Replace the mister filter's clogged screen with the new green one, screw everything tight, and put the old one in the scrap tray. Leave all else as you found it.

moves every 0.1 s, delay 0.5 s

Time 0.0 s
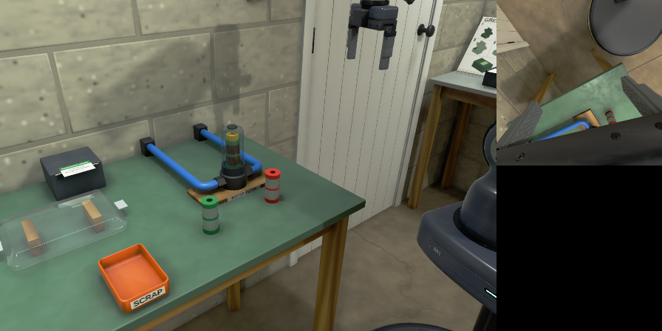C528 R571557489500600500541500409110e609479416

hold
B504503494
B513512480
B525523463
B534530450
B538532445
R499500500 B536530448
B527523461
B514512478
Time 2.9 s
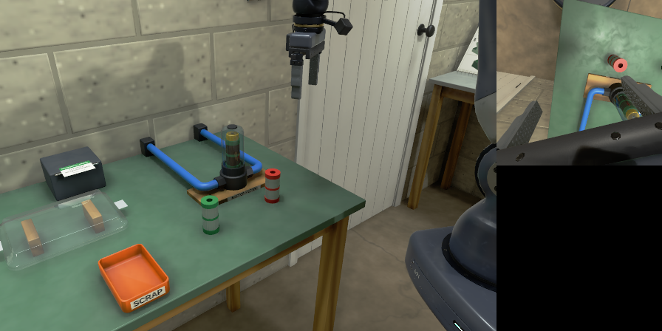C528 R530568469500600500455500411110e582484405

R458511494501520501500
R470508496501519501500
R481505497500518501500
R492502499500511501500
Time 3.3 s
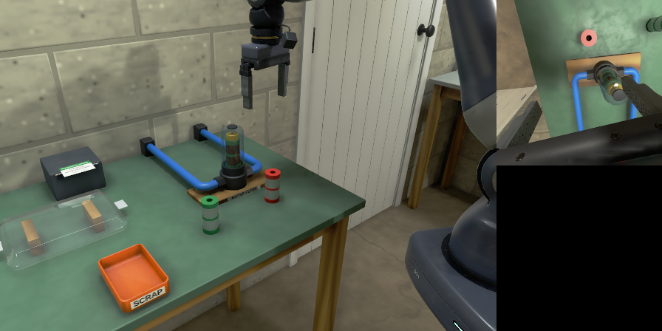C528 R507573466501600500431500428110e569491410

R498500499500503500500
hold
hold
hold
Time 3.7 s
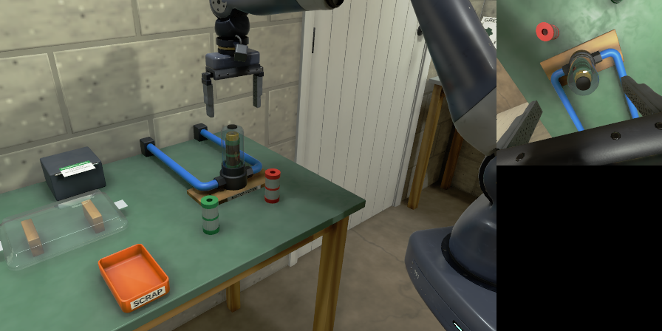C528 R491578463500600500413500451110e557499413

hold
R502498500
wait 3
R502512499500509500464
R503526499500517500500
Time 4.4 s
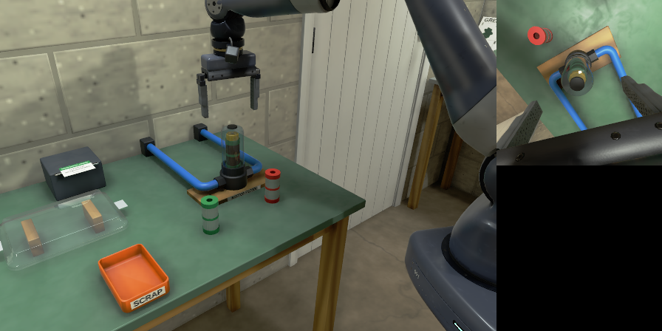C528 R490578463500600500410500457110e555500414

R503535499500519500500
R502535498500519501500
R502530498500520501500
R501521500500520500500
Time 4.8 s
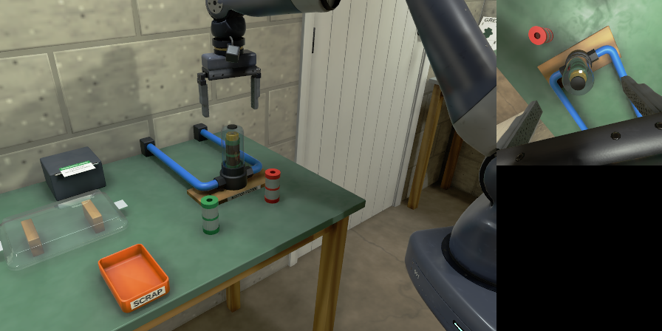C528 R490578463500600500410500457110e555500414

R500512500500519500500
R501507500500518500500
R501503500501511500500
hold
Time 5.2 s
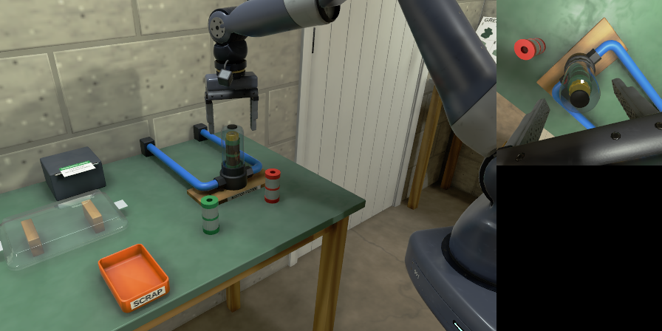C528 R491592463500600500402500482083e554502415

hold
R501499499500500500460
R501499499500500500460
R501499499500500500460
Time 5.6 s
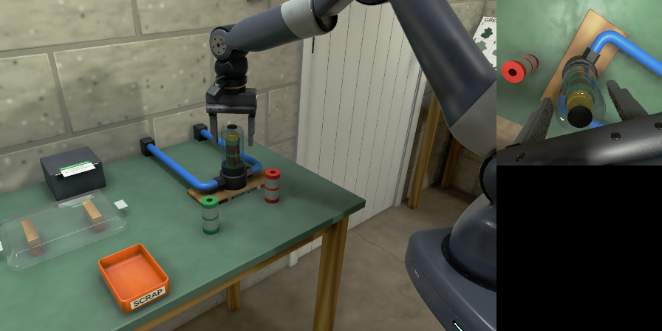C528 R491598463500600499401500512074e552504417

R500499500500500500460
R501499500500500500460
R502499499500500500490
R502499499500500500490
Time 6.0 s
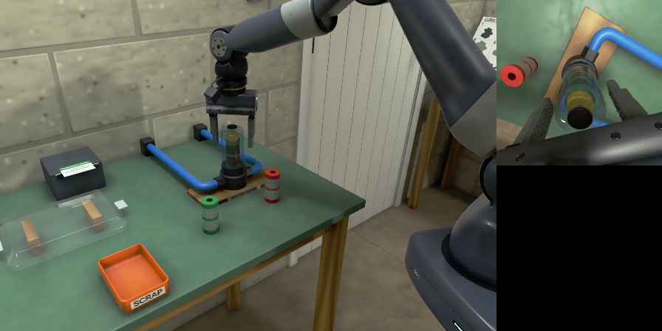C528 R491599463500600500401500515074e552504417

R502499499500500500490
hold
hold
hold
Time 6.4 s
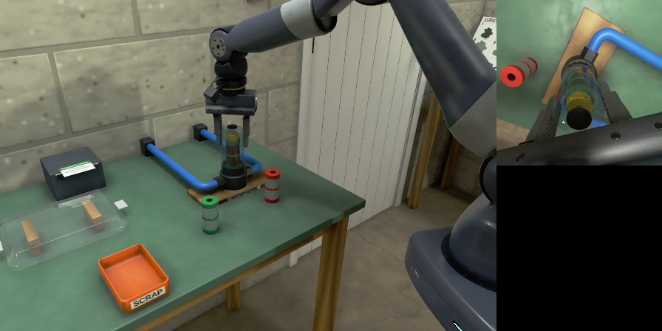C528 R490599463500600500401500515053e552504417

hold
R502499499500485500500
R502499499500468500500
R502499499500456500500
R502499499500450500500
R502499499500448500500
R502500499500447500500
R502500499500447500500
R502500499500447500500
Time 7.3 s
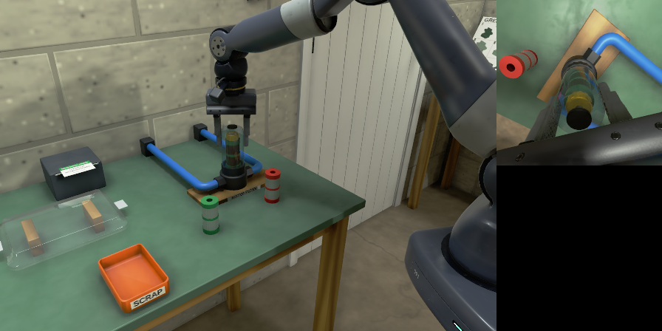C528 R490599463500600500400500493053e552504417

R503500499500446500500
R503500499500446500500
R503500499500447499500
R503500499500447500500
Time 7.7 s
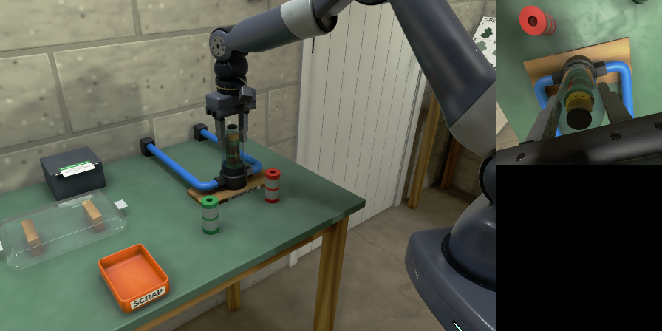C528 R490599463500600500432500427053e552504417

R503500499500447500500
R503500499500447500500
R503500499500447500500
R502500499500447500500
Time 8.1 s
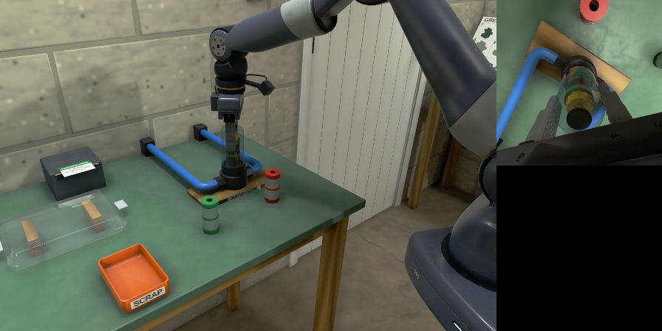C528 R490598463500600500504500400053e552504417

R502500499500448500500
R502500499500447500500
R502500499500447500500
R502500499500449500500
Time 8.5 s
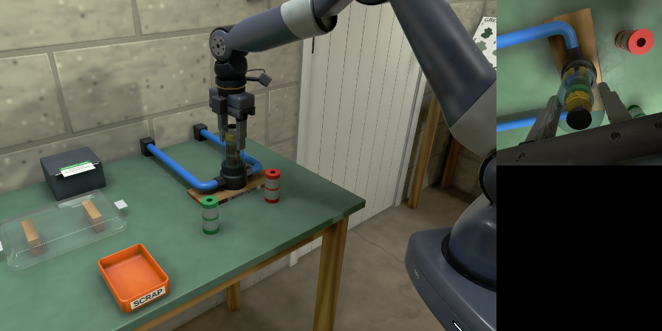C528 R490598463500600500574500432053e552504417

R502500499500457500500
R502500499500468500500
R502500499500482500500
hold
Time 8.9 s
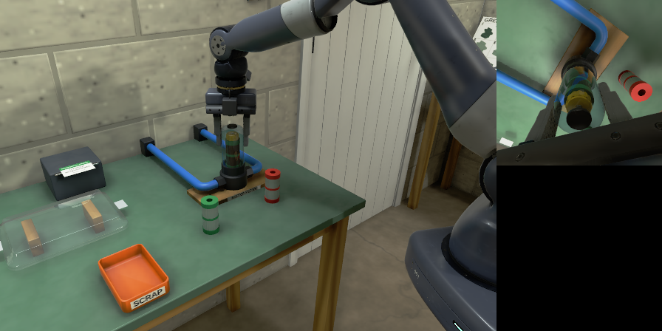C528 R491598463500600500600500505053e552504416

hold
R501500499500502500517
R501500499500508500500
R501500500500525500500
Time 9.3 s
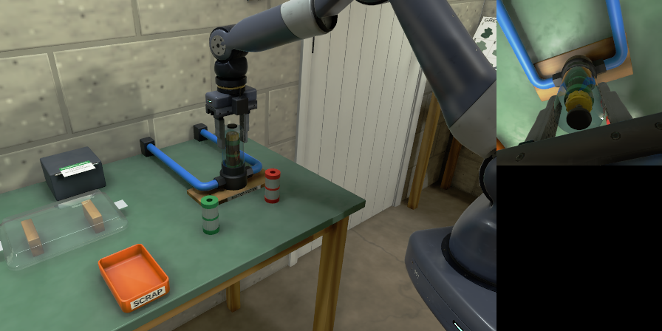C528 R491598463500600500578500562053e552504416

R501500500500542500500
R501500500501551500500
R500499499501552500500
R500499499500552500500
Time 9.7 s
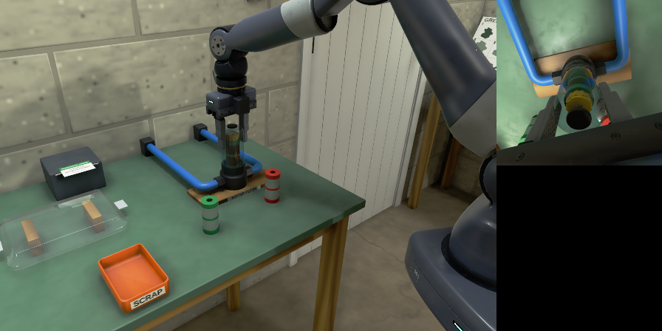C528 R491598463500600500575500566058e552504416

R500499499500552500500
R501499500500553500500
R500499500500553500500
R501499500500552500500
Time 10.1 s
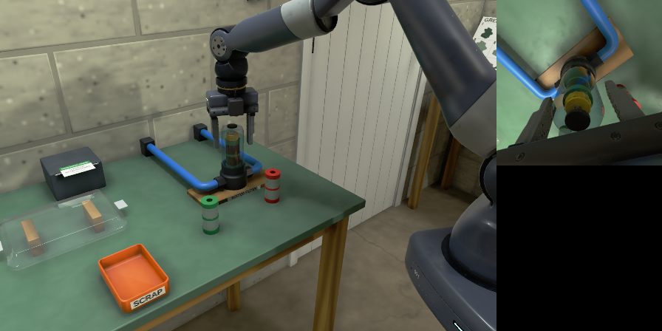C528 R491599463500600500598500517070e552504416

R501500499500551500500
R501500499500552500500
R501499500500552500500
R501499500500552500500
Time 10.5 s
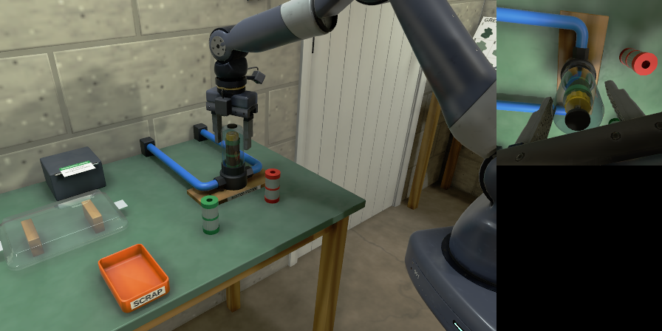C528 R491598463500600500582500443070e552504416

R500499500500553500500
R500499499500553500500
R500499499500551500500
R501499499500552500500
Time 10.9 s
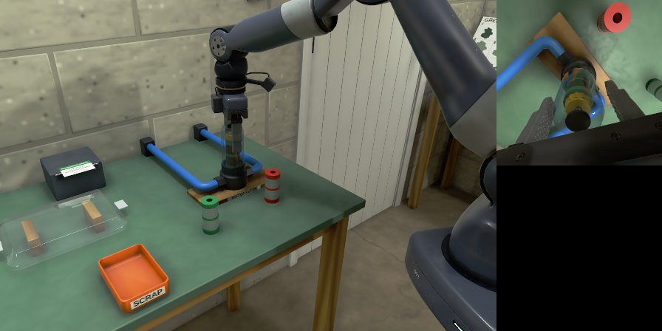C528 R491599463500600500517500401070e552504416

R501499500500552500500
R501499500500552500500
R501500500500552500500
R501500499501552500500
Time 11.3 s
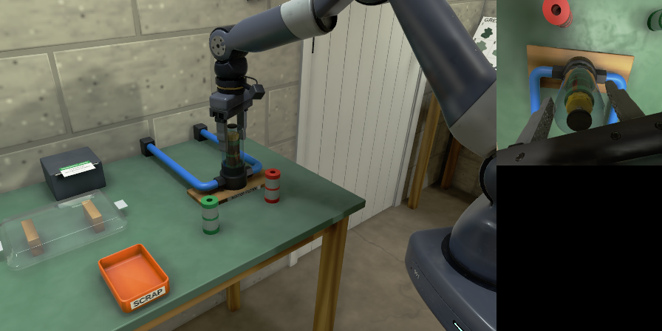C528 R491598463500600500442500418070e552504417

R500500499501552500500
R500499499500552500500
R500499500500552500500
R501499500500552500500
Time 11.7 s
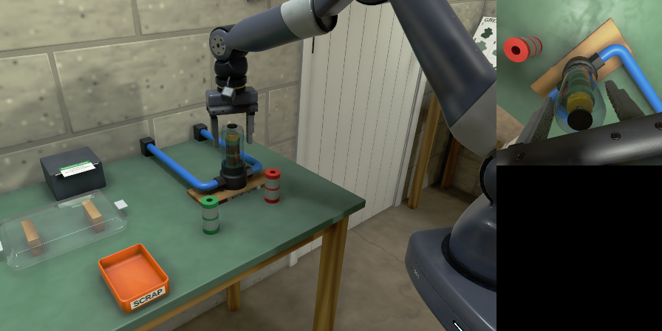C528 R491598463500600500401500483070e552504417

R501499500500549501460
R501499500500535501460
R500500499500518500460
R500500499500507500460
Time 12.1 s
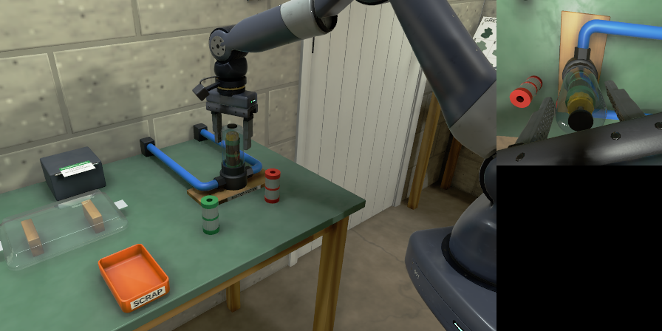C528 R491598462500600500418500558070e552504416

R501500498500502500490
R501500499500500499490
R501500499500499500490
hold
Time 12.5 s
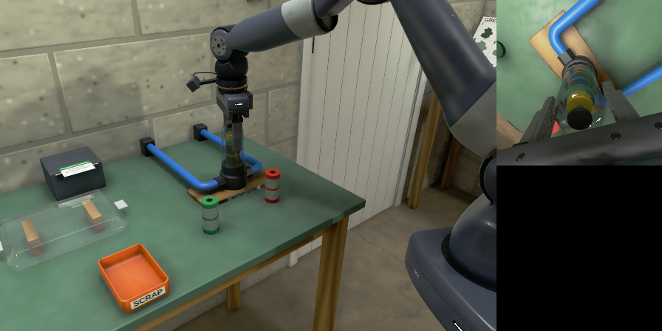C528 R491598463500600500473500596058e552504416

hold
hold
R501500499500485500500
R501500499500468500500
R501500499500457500500
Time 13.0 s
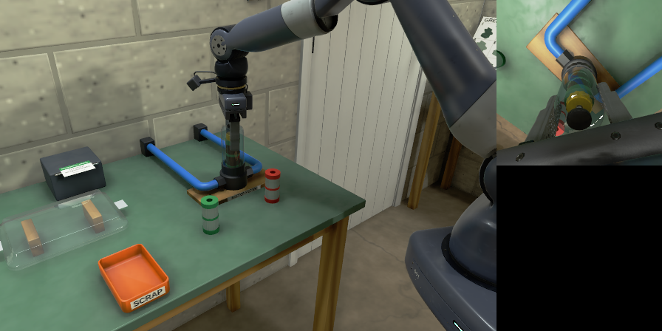C528 R491598463500600500479500598053e552504416

R501499499500451500500
R501499499500448500500
R501500499500447500500
R501500499500446500500
R501500499500446500500
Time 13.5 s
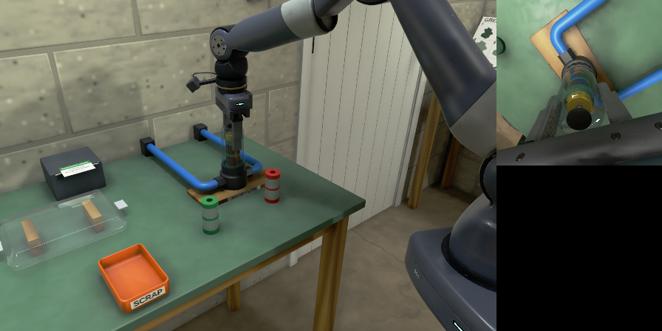C528 R491598463500600500457500590053e552504417

R501500499500447500500
R501500498500448500500
R501500498500447500500
R501500498500447500500
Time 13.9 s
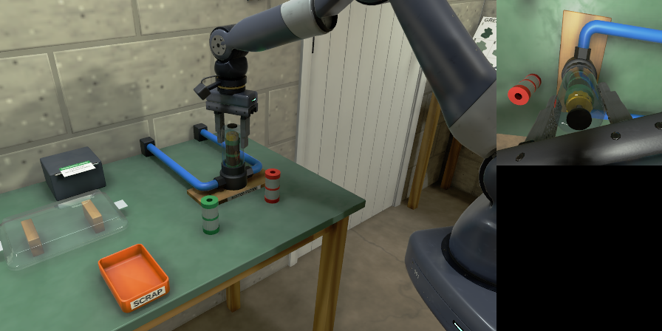C528 R490598463500600500407500537053e552504417

R501500498500446500500
R501500498500447500500
R502500499500447500500
R502500499500447500500
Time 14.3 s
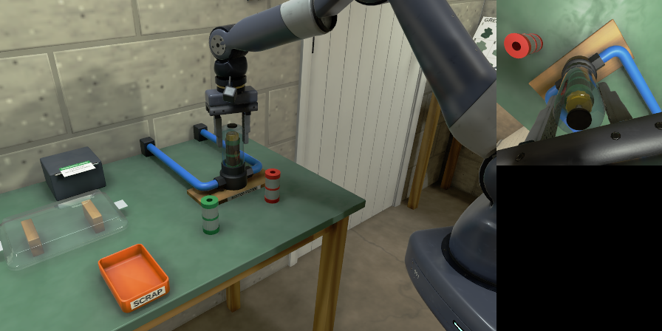C528 R490598463500600500409500459053e552504417

R501500499500447500500
R501500499500447500500
R501500499500447500500
R501500499500447500500
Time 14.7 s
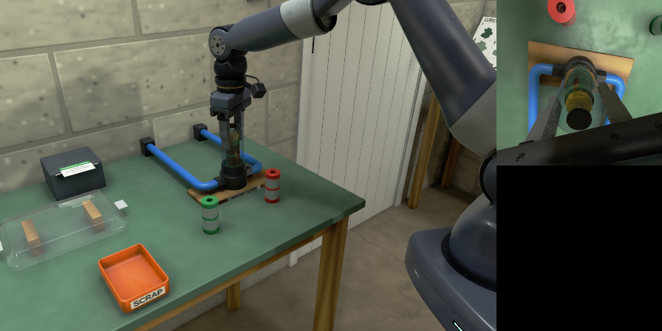C528 R490598463500600500465500406053e552504416

R501500499500447500500
R501500499500448500500
R501500499500448500500
R502500499500447500500
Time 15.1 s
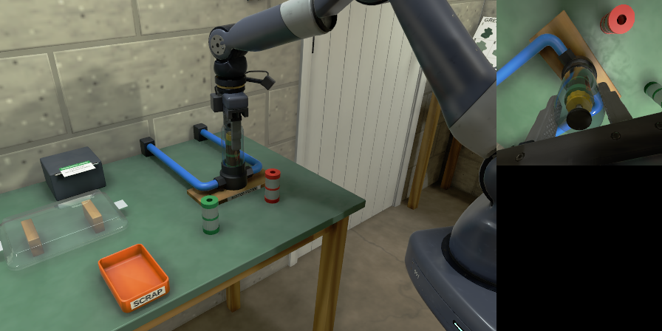C528 R490598463500600500541500409053e552504416

R502500499500448500500
R502500500500449500500
R502500499500457500500
R502500499500469500500
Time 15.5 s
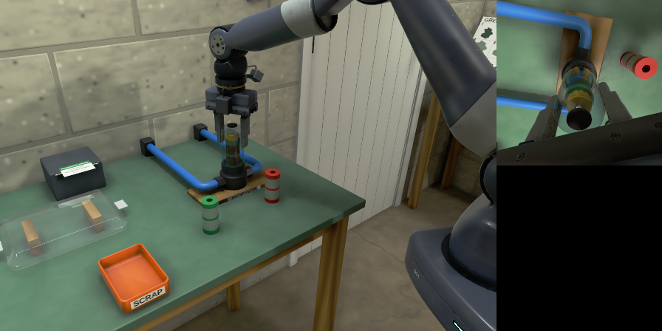C528 R490598463500600500594500466053e552504416

R502500499500482500500
hold
hold
hold
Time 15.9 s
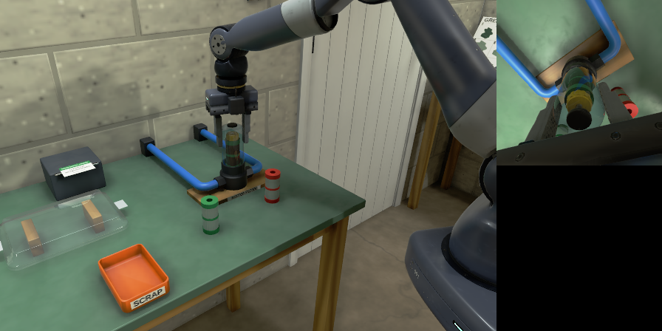C528 R491598463500600500591500542053e552504416

R502500499500503500517
R501500499500509500500
R501500500500526500500
R500499500500543500500
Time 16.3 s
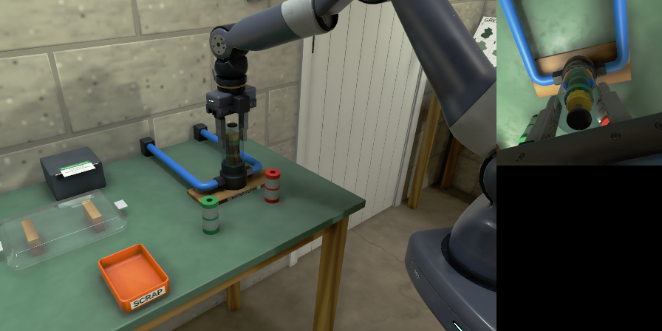C528 R491598463500600500574500567053e552504416

R500499500500551500500
R501499500500552500500
R501499500500552500500
R500499499500552500500
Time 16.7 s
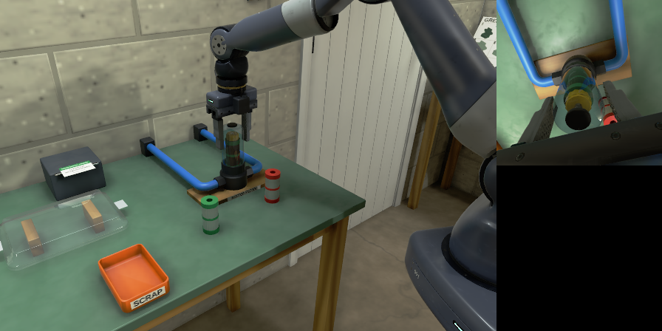C528 R491598463500600500581500559069e552504416

R500499499500552500500
R501499500500552500500
R501499500500552500500
R500499499500552500500
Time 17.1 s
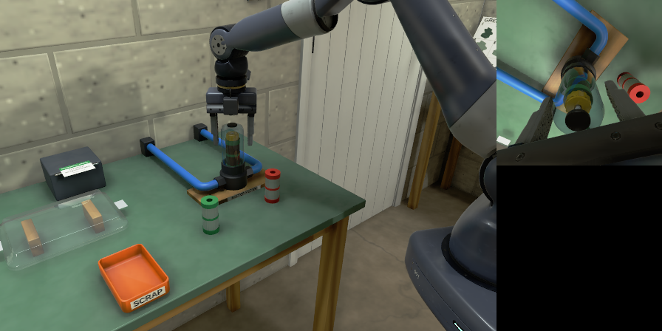C528 R491598463500600500599500488070e552504416

R500500499500552500500
R501500500500552500500
R501500500500553500500
R501499499500552500500
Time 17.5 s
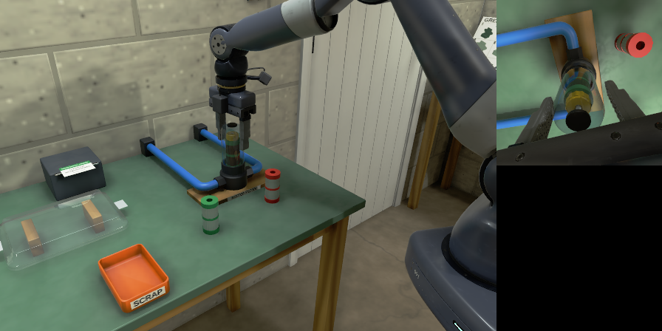C528 R491598463500600500562500421070e552504416

R501499499500552500500
R501499499500551500500
R501499499500552500500
R501499500500553500500
